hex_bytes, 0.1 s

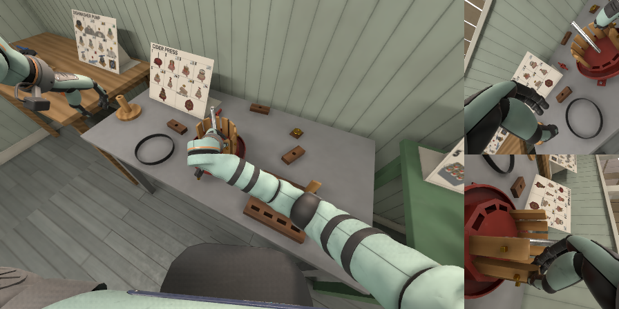R -30 453 389, 53 75 39, -47 -12 87, 7, tips 13 27 105, 21 45 106, 5 47 106. L -353 279 351, -19 98 9, -44 0 -90, 27, tips 13 -20 104, 20 -59 105, 5 -59 105. Base. Camera 644, 0 81 59, 100 0 0

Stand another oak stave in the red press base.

81F7FE81E800800800FFF800800800800800800800800800800800800800800800AC3800800800800800800800800800800800800
